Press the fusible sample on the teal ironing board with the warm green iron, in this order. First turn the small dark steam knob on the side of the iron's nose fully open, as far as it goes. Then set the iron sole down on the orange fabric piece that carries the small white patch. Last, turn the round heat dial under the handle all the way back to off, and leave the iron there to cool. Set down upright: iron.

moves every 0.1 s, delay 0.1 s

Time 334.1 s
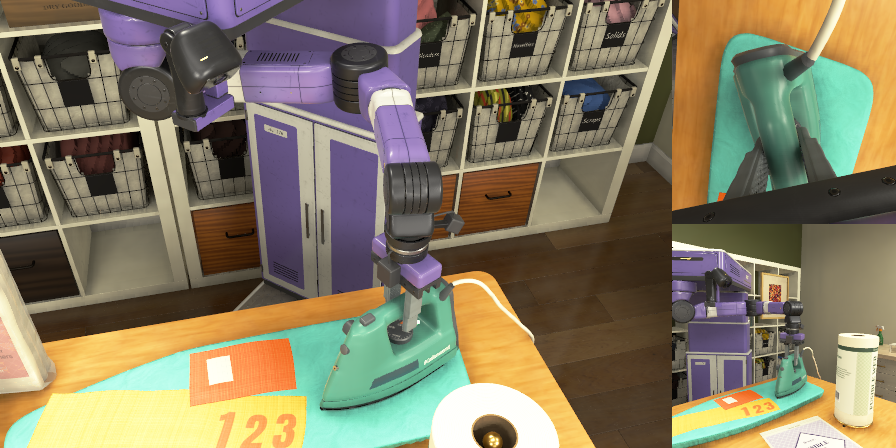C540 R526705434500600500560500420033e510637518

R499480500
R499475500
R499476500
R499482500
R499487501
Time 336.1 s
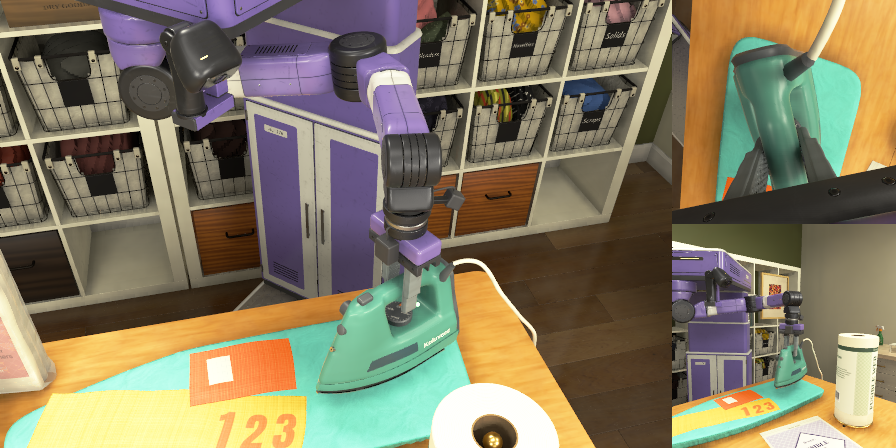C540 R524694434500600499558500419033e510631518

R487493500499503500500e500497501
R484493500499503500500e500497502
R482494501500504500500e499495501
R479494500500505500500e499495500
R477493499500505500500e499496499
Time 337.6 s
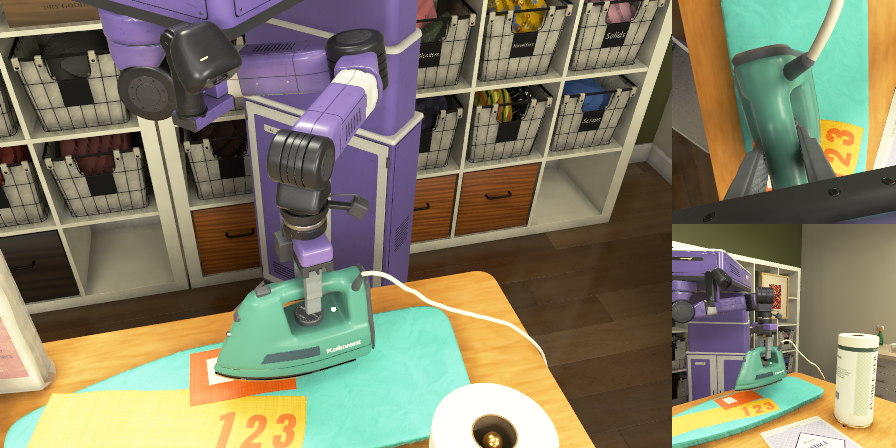C540 R485693432500600499532499405033e509628514

R472499500499506500500e498500491
R472497500500506500500e498500490
R474497499500506501500e497499488
R476498499500506501500e497498489
R479500500500504500500e497500489
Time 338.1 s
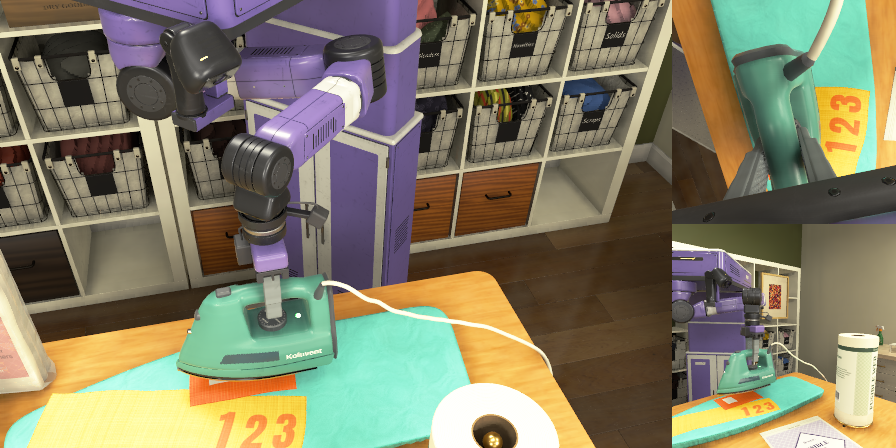C540 R471695431500600499522500402033e508629508

R482500500499503500500e498501492
R485501501e498500494
R488501501
R490501501
R493500501
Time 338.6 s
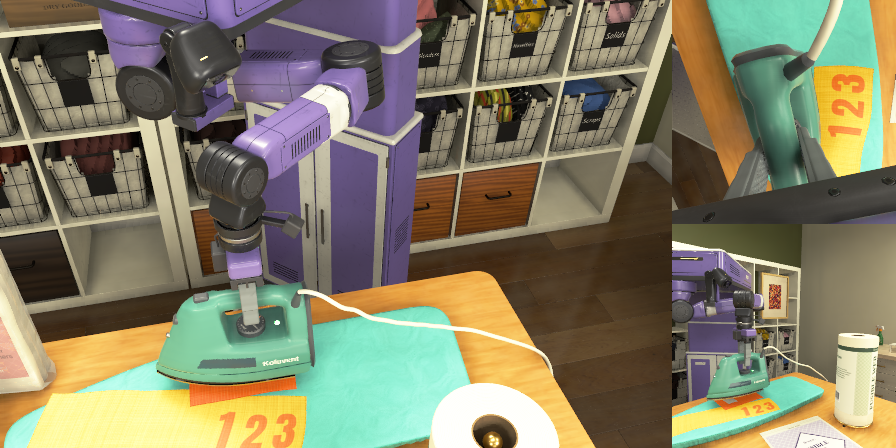C540 R464698431500600499519499402033e507630505

R496499502
hold
R499496501
hold
hold
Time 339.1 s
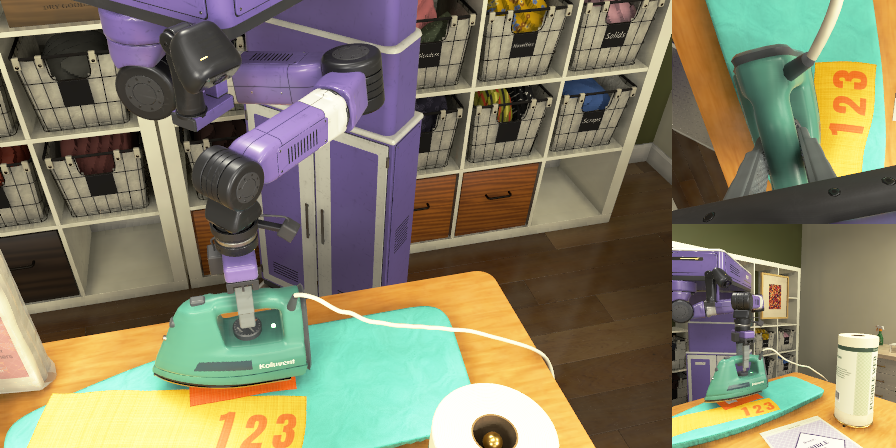C540 R463699431500600499519499402033e507631505

hold
hold
hold
hold
hold
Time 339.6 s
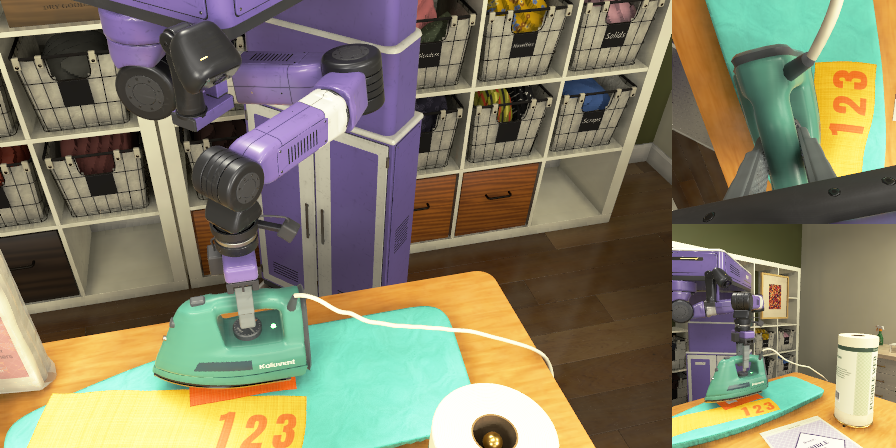C540 R463699431500600499519499402033e507631504

hold
hold
hold
hold
hold
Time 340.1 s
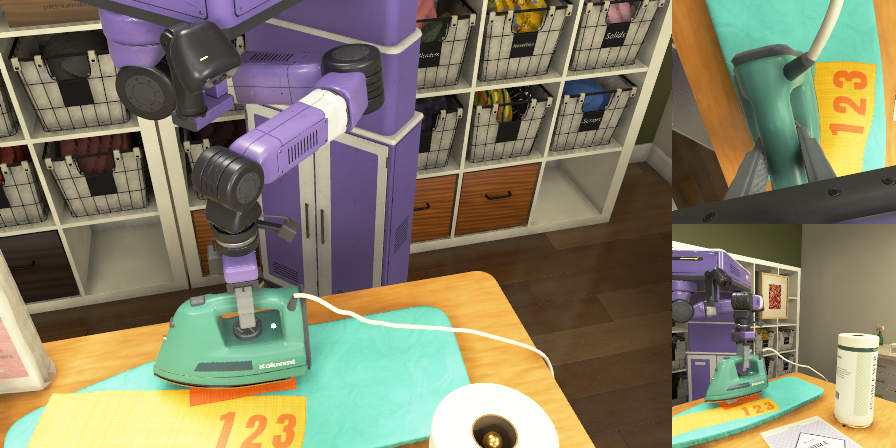C540 R463699431500600499519499402033e507631504

hold
hold
hold
R500496501
R500498502
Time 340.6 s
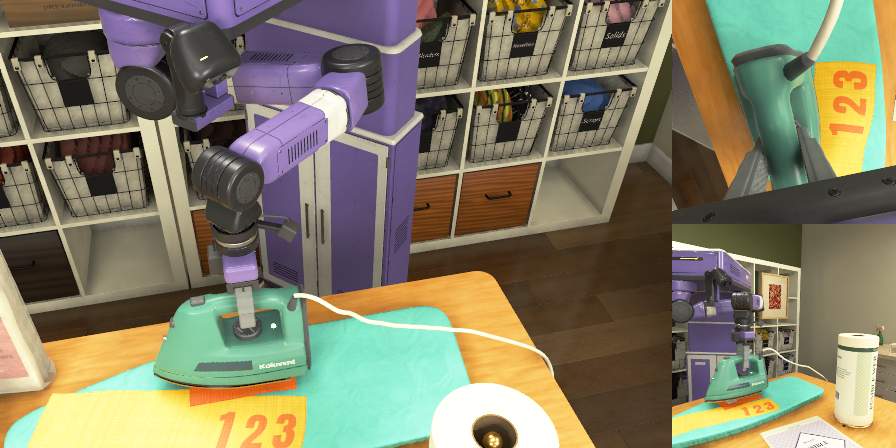C540 R463700431500600499519499402033e507631505

R499500502
R498502501
R499503500
R499502501
R499500501
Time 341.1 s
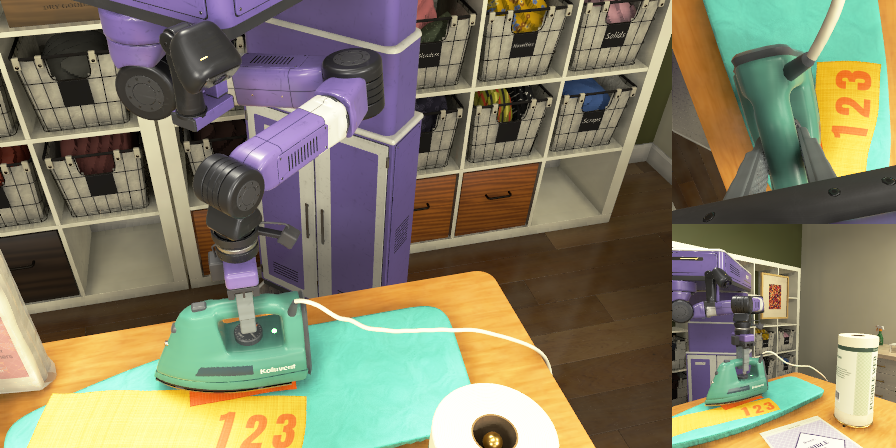C540 R463704432500600499519499402033e507634504

R499500500500500501500
R500500500
R500499501
R500497501
R500496501
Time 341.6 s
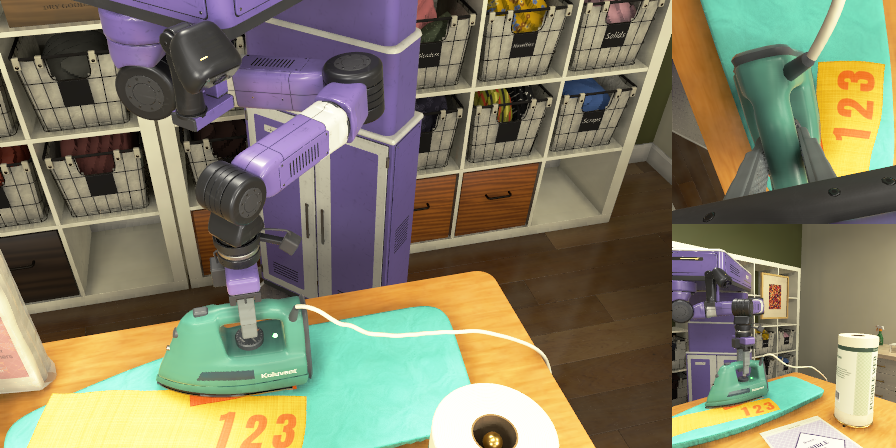C540 R463706432500600499519499402033e507635504

hold
hold
hold
hold
R499500501500500500529
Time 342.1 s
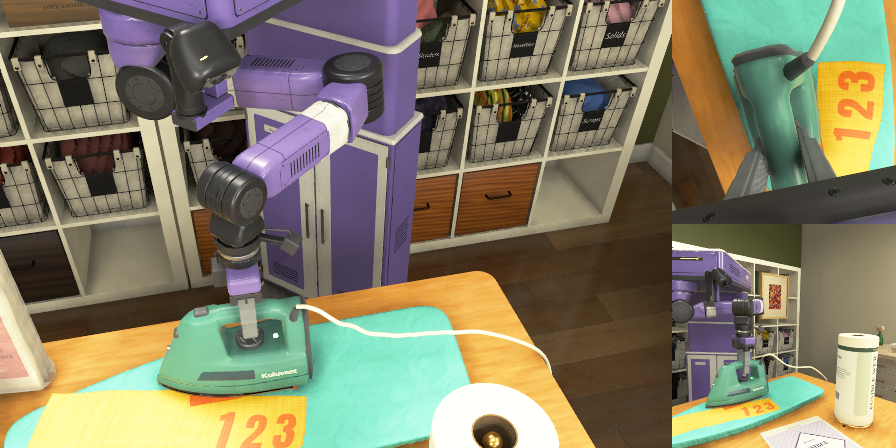C540 R464706432500600499519499402033e507635504

hold
hold
R499500502
hold
hold
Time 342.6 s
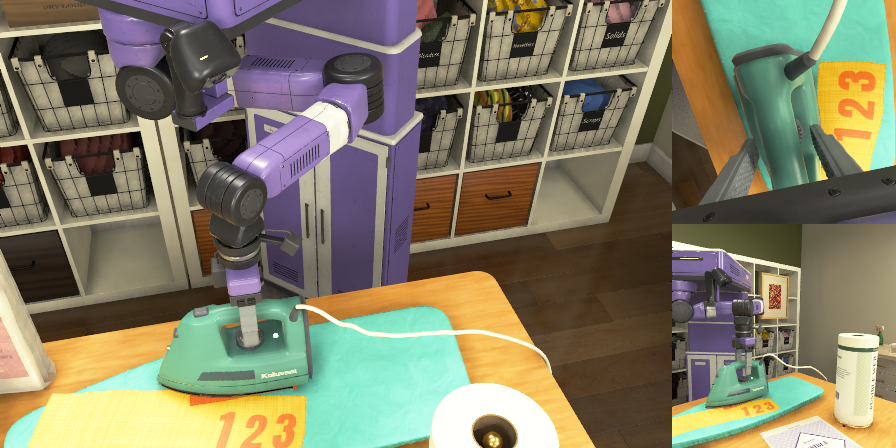C540 R463706432500600499519499402062e507635504

R499499501500499500500
R499500501500498500500
R499502501500496499500
R499503500500494499500e500499499
R499504500500492500500
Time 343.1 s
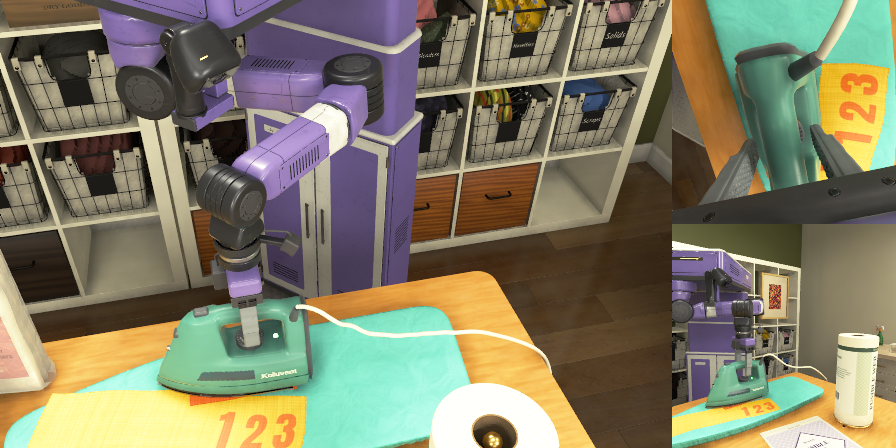C540 R463707432500600499525499403062e507636504

R499506501500490500500
R499507501500490500500
R499507500499489500500
R499507500499490500500
R500506500500491500500e500500500
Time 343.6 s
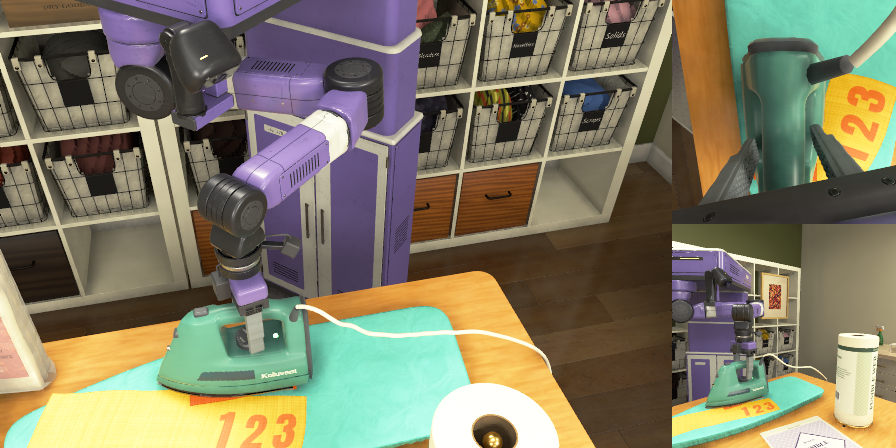C540 R463711431500600499542499409062e508638504

R500504500500493500500
R499502501500496500500
R499500501500498500500
R499500501
R499499501
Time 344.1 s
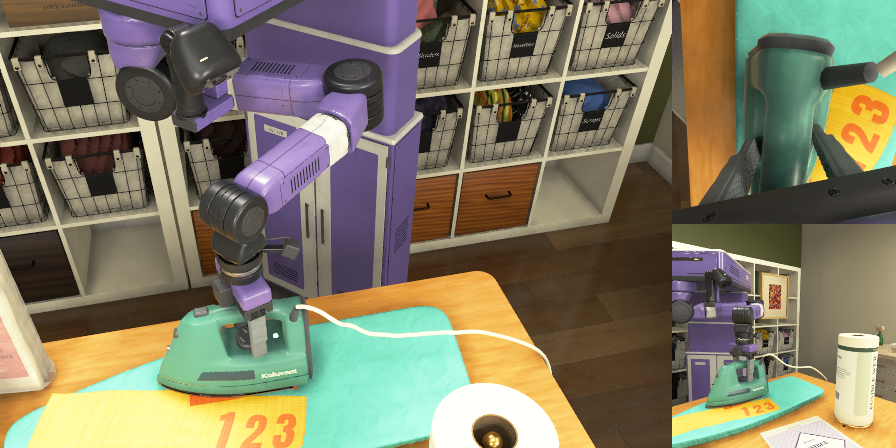C540 R463714431500600499550499414062e507638504

hold
hold
R500498501500500500497
hold
R499498501500500500497
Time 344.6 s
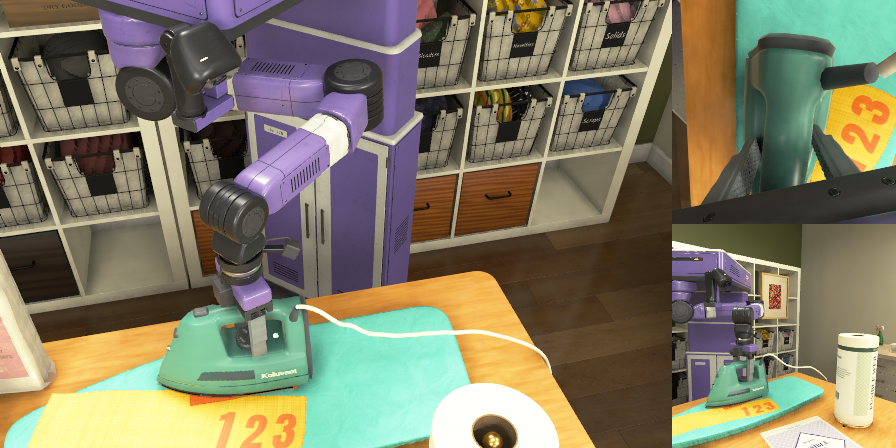C540 R464714431500600499550500414059e507638504

hold
R499498501500500499497
hold
R499499501500500500497
hold
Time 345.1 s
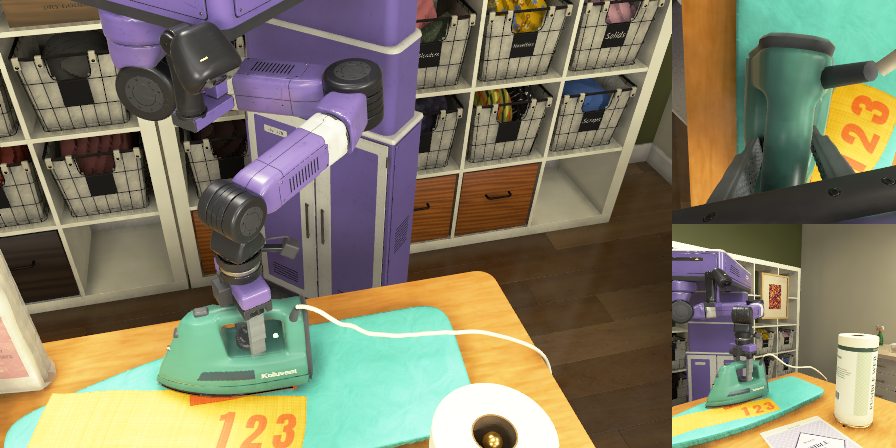C540 R463713431500600500550499413050e507638503

R499498501500500500497
hold
R499498500499500500497
hold
R500498500500501500500
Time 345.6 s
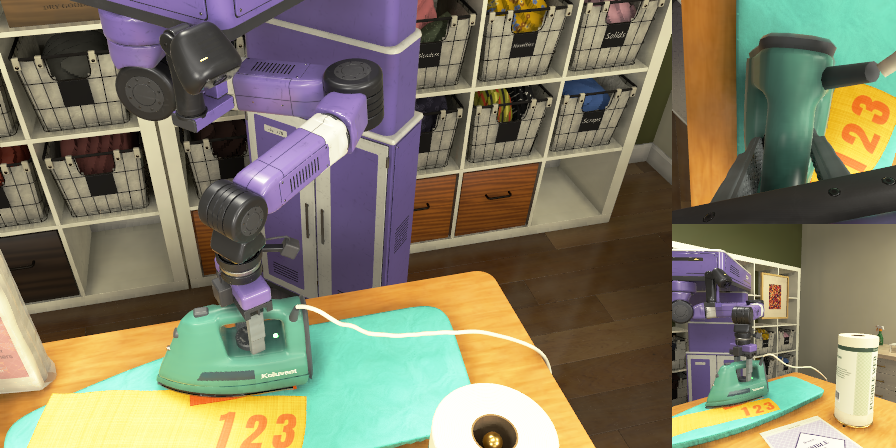C540 R463713432500600499550499414048e507638504

R500498500500503500508
R499498500499507500500
R499499500499510500500
R499499500500512500500
R499498500500514500500
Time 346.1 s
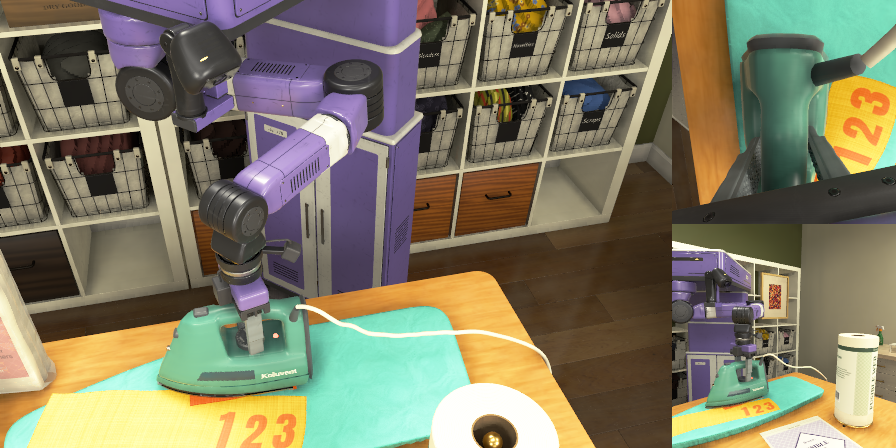C540 R463713431500600500540500408048e507639504

R499498501499515500500
R499499501499515500500
R499499501500514500500e500497500
R499498500500514500500
R500499501500515500500
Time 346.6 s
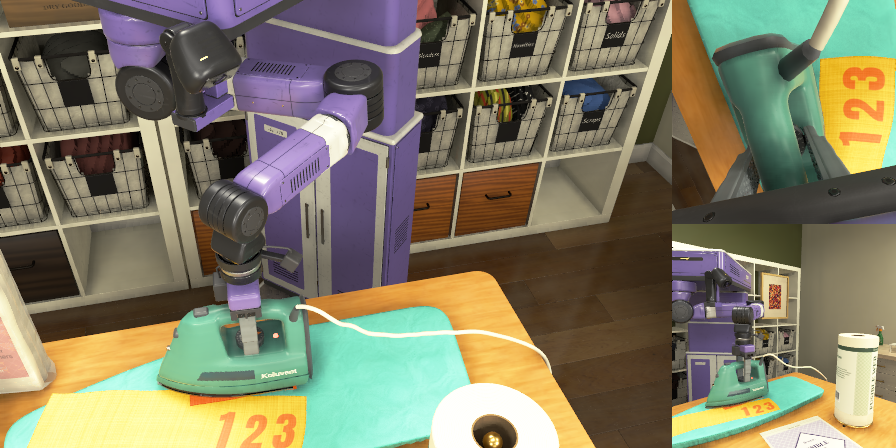C540 R463713431500600500510500401048e507638504

R500499501500514500500
R500498501500512500500
R499498501500511500500
R499498501500508499500
R500498501500505499500
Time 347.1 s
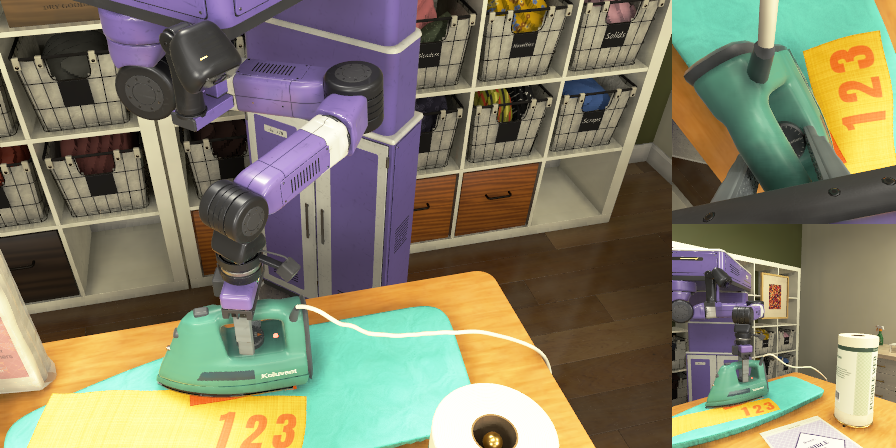C540 R463713431499600500489499401048e508639504

R500498501500502500500
hold
hold
R499498501500497500500
R499498501500493500500
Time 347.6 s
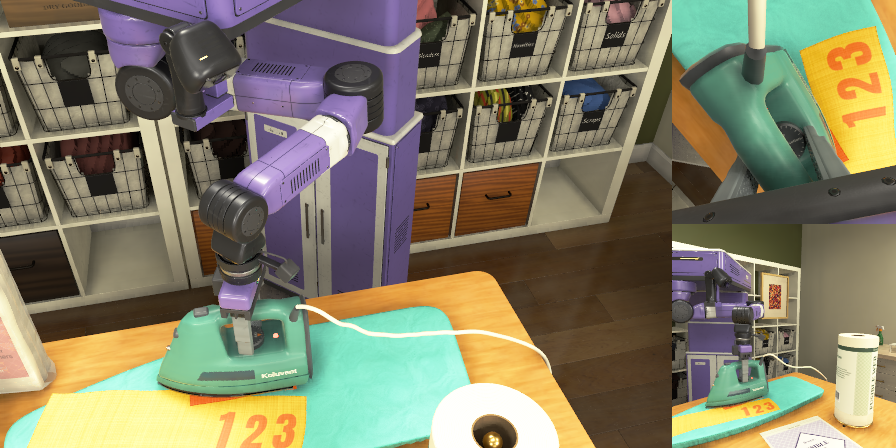C540 R463713431500600500487499401048e508639504

R499498501500488500500
R499498501500484500500e500497500
R499498501500482500500
R499499501500481500500
R499498501500481500500
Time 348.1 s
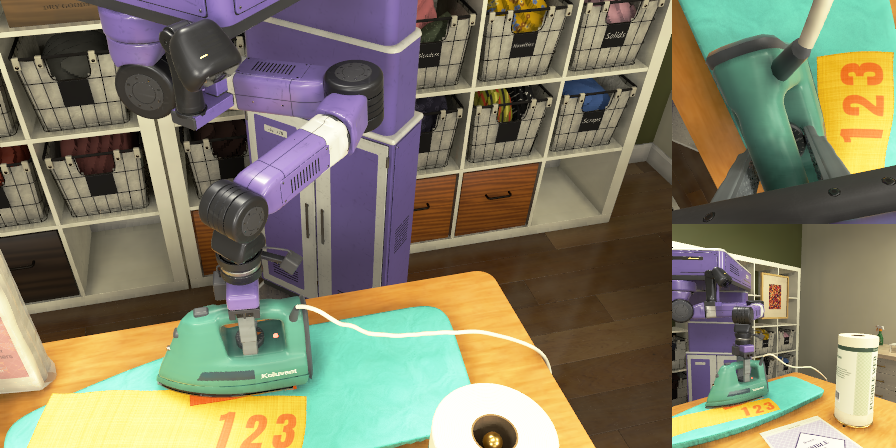C540 R463713431500600499518499402048e508639504

R498498501500481499500
R498499501500481499500e499496498
R498499501500482500500
R498498501500487501500
R499498501499492501500
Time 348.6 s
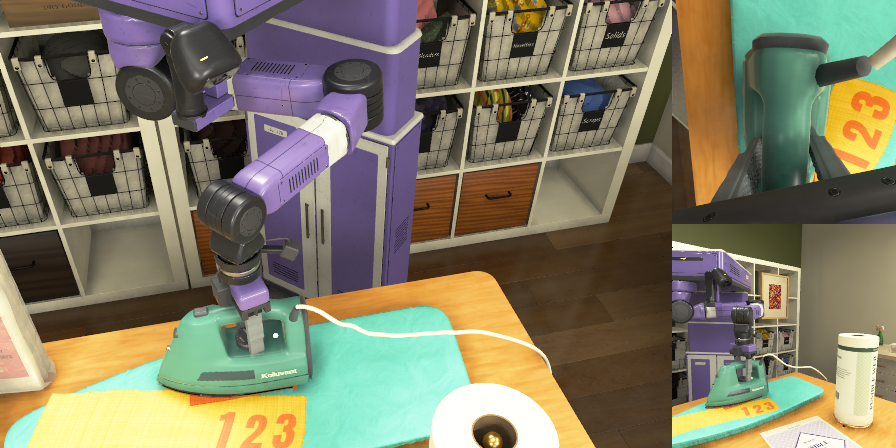C540 R463713432501600500549499413048e507638503

hold
R499499501500499500500
hold
hold
R498498501500501500514
